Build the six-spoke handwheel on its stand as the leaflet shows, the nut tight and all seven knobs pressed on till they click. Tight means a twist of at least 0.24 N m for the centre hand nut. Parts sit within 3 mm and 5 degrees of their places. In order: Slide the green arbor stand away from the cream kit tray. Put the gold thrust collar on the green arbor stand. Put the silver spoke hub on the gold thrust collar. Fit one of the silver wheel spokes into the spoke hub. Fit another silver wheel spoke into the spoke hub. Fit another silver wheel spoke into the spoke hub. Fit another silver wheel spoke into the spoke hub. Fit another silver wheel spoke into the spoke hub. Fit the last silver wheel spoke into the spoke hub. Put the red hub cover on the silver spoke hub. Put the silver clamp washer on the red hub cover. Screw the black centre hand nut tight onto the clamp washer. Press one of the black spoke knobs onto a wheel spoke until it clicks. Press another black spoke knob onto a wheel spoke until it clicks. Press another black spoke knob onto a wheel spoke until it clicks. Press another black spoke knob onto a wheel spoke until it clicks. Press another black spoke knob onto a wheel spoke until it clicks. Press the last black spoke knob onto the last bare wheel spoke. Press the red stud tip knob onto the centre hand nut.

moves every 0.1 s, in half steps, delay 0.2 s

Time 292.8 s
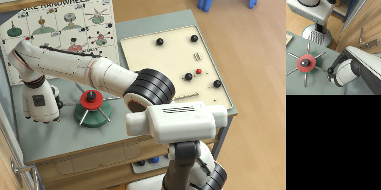C557 R437830451503586551511551415011t521544676i522587678m509564590r486561580l469559573e512726395

R501518506
R503506501500500500500
hold
hold
R503496501
R503494501
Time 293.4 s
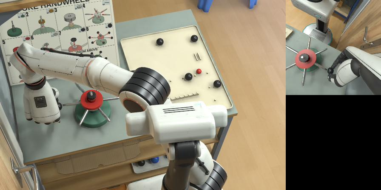C557 R436836453501586550513550414011t521544676i522587678m509564590r486561580l469559573e509728397

R503496501
Rt502511498i501491498m500500499
hold
hold
hold
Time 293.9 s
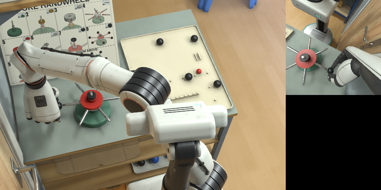C557 R436835453501586550513550414011t521544677i522588678m509564589r486561580l469559573e509728397

R504496500
R507496500
R508498502
R508500502
R505502501
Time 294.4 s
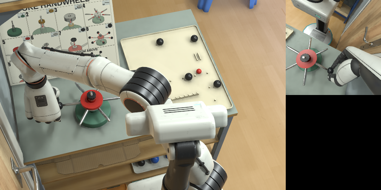C557 R437835454501586550513550414010t522544677i522588678m509564589r486561580l469559573e510728397

R504500500
hold
hold
hold
R504504502
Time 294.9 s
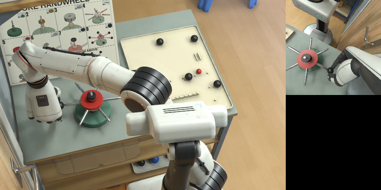C557 R438836454501586550513550414010t522544677i522588678m509564589r486561580l469559573e510728398

R505508504
R506508503
R508504502
R512500500t500510497i501490497
R516496500t501507498i501491498
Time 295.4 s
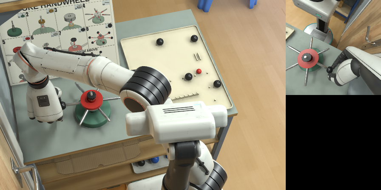C557 R438837455501586550513550414007t522547676i522586678m509564588r486561580l469559573e510728398

R516496500t502508498
R517496502
hold
Rt505508498i502489497
R513500502
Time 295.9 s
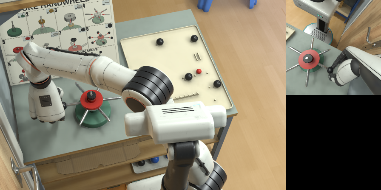C557 R440837455500587550513550414007t518547676i522587679m509564588r486561580l469559573e511727398

hold
Rt506507498i502490497
R504500500t506506499i501492498
R496500498t506505499i501493498m500500501
R496500498t506504499i501494498m500499502r499500501l501499501
Rt504504499i501495499m500499504r500499502l501499502
Ri500496499m500499504r500499503l501499503
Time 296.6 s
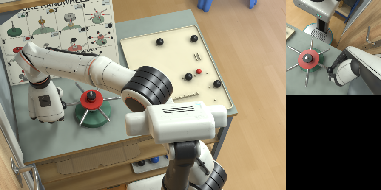C557 R439837455500586550513550414008t521546676i522587678m509564589r486561580l469559573e511728398

Rt502504499i500497499m500500504r500499503
Rt502503499m500500502
Rt500501500i500499500m500500499r500500499l500500499
R503496501t500499500i500501500m500500498
Rt500499500i500501500
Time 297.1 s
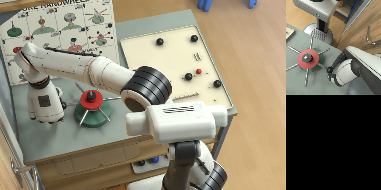C557 R439837455501586550514550414008t521546676i522587678m509563594r486559584l469558576e510728398

Rt500498500i500502500r500500499
Rt501497500i500503500
Rt501494500i500506500m500500502r500500501l500500501
Rt500492500i499509500m500499507r500500505l501498505
Rm499500506r500499506l501499505
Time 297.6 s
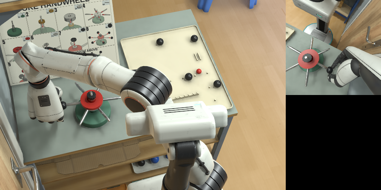C557 R439837455501586550513550414013t521542676i522590678m510563592r486559582l469558574e510728398

Rm499501506r500500505l500500504
Rm499501505r499500504l500500504
Rm500500503r500500503l500500502
Rm500500503r500500503l501500502
Rm500500503r500499502l501500502
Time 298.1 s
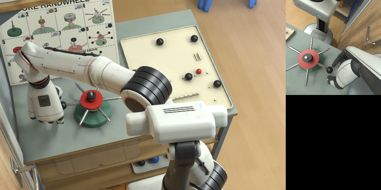C557 R439837455501586550513550414024t521535676i521599678m509562601r486559590l469557582e510728398

Rr500499502
R501496497m500500502l501499501
R502490496r500499501l501499501
R505458485503502501500
R513422479507506500500m500500501
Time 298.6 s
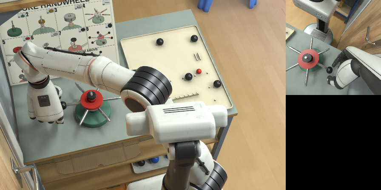C557 R439837455501586550513550414024t521535676i521599678m509562604r486558593l470556584e510728398

R534400487518520503500
R556402504529536502500
R576416527533548501500
R587442546532556500500
R590466558531560498500
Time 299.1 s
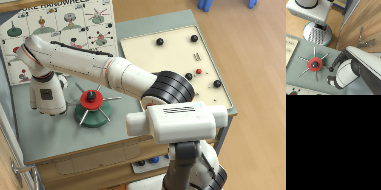C557 R448814454510577563496563423024t521535676i521599678m509562605r486557594l470556584e522720389

R585484562531562498500
R582496565533562497500
R582504568533560497500
R582512568534560499500
R580516569536560502500
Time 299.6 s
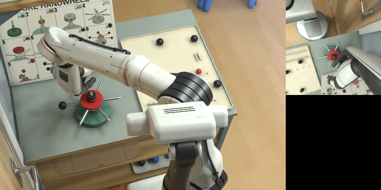C557 R474807471549557566461582458024t521535676i521599678m509562605r486557594l470556584e531717386

R581520571537558504500
R582524572537556504500
R582526572540554504500
R579526572541552506500
R583530574543550510500
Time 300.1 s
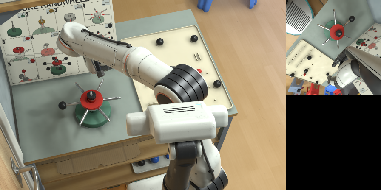C557 R497811490580540544450585514024t521535676i521599678m509562605r486557594l470556584e529719393

R588534578546548510500
R594536581548548511500
R595538583548544514500
R595538583549540516500
R594538581549538516500
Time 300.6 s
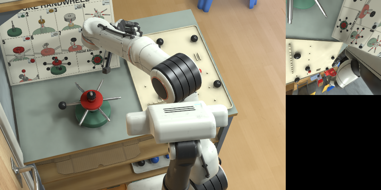C557 R521820509592537515463563568024t521535676i521599678m509562605r486557594l470556584e527723404

R592542581549536516500
R592544581546532515500
R589546577541526515500
R588546576539524514500
R583544567535520512500
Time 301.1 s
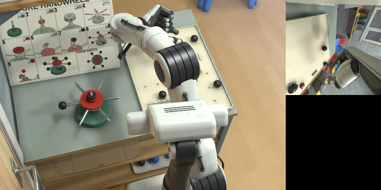C557 R546832531587549499488523597024t521535676i521599678m509562605r486557594l470556584e530731420

R570538556528514509500
R549532536516506504500
R528530521507500500500
R514528508
R505526501
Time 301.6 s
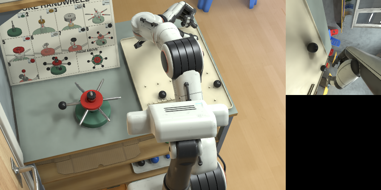C557 R563843546582558497503500600024t521535676i521599678m509562605r486557594l470556584e534740433

R502516499
hold
hold
hold
hold
hold
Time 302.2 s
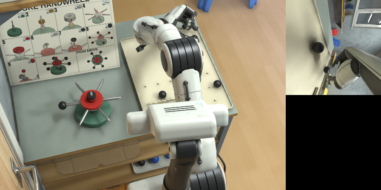C557 R564848547582557499502499600024t521535676i521599678m509562605r486557594l470556584e535743436

R499498498
hold
R501498497
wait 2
R498514497
R495526496
R498526497
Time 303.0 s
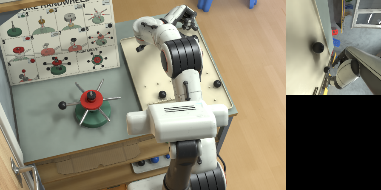C557 R564848547582557499502499600024t521535676i521599678m509562605r486557594l470556584e535743436

R502514499
R502506499
hold
hold
hold
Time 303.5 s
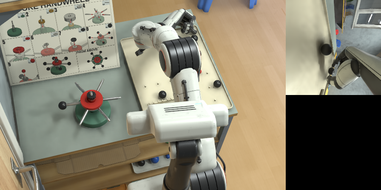C557 R564853547582557499502499600024t521535676i521599678m509562605r486557594l470556584e534746438

Rt500504500i500494500
hold
Rt500504500i500494499
Rt500503500i500494499
Rt500503500i500495500
Rt500504500
Rt500504500i500501500
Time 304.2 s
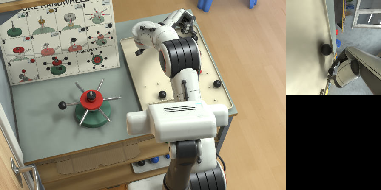C557 R564853547582557499502499600015t521540676i522591678m509562605r486557594l470556584e534746438

Rt500502499i500497499
Rt501505499i501493498m500500497r500501497l500500498
Rt501508498i501489497m500499495r500500496l501500496
Rr500500496
Rt501509498m500500495r500500496l501501496
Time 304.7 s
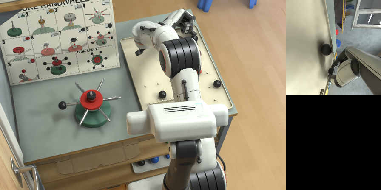C557 R564853547582557499502499600012t521542676i522589678m509562604r486557592l470556583e534746438

Rm500500495r500500496l501501496
Rm500500496r500501496
Rm500500496r500501496l500501497
R501492497m500500496r500501496l500501497
R501480497m500500496r499501496l500501497
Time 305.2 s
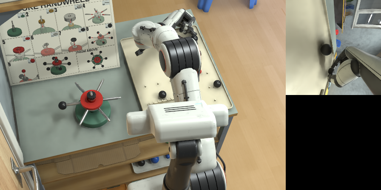C557 R564853547582557499502499600011t521542676i522588678m509562597r486558585l470557577e534746438

R501466497m500500496l500501497
R501458497m500501497r499502498
R501466497
R501482497m500502498r500502499l500501499
hold
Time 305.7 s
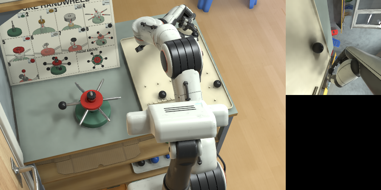C557 R564846547582557499502499600012t521542676i522588677m510563590r486559580l469559573e534742435

hold
R484462489496500500500
R463426480490498499500
R436416466483496498500
R417434454471492498500
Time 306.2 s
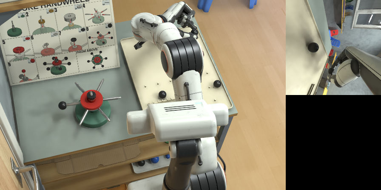C557 R561840545582557498501501600013t521542676i522588677m510564589r486561580l469560572e534740433

R400446448462488502500
R393456444455484503500
R389466442451480508500
R392474443447476513500
R395478443446470518500
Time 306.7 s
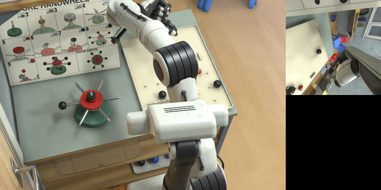C557 R536824532583555491489532594013t521542676i522588677m510564589r486561580l469560572e529733422

R398482444445466521500
R406484446449464523500
R410488449452462526500
R413490451455458531500
R416492452456456533500
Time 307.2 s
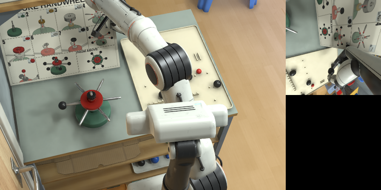C557 R508820517578562489455567559013t521542676i522588677m510564589r486561580l469560572e524733420

R422492453459456533500
R427494455465456535500
R427498455468456537500
R425502451469454539500
R423504452470454541500
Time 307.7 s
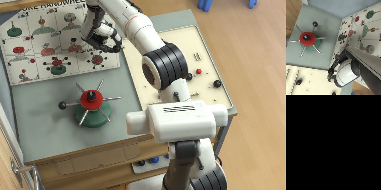C557 R484819504561579495421561506013t521542676i522588677m510564589r486561580l469560572e522735422

R422506453472454544500
R418514455475456545500
R421522456475458545500
R430532460478464541500
R443538466483472533500
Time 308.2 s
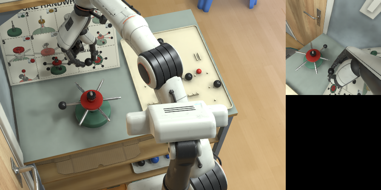C557 R460823492530595495414524456012t521542676i522588677m510564589r486561580l469560572e520739425

R465540476487484521500
R484538489491494512500
R498530497
R502522499
R502512499
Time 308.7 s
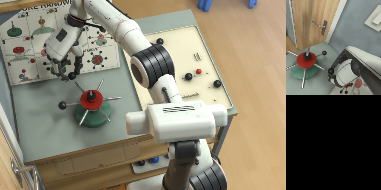C557 R447833485511598486421500439012t521542676i522588677m510564589r486561580l469560572e515747431

R502502499500500500500
hold
hold
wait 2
R504498500
hold
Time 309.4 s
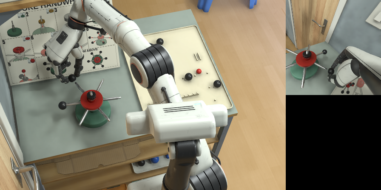C557 R447836485511598486421500439012t521542676i522588677m510564589r486561580l469560572e515748432

hold
hold
R504494495500498500500
R504492491500496500500
hold
R502498496500498500500
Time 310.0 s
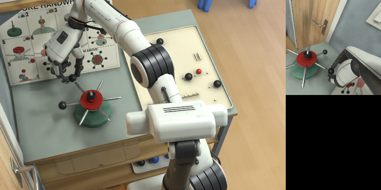C557 R448835485511598486421500438012t521542676i522588677m510564589r486561580l469560572e515748432

hold
hold
R506498494
R509498492
R509498492
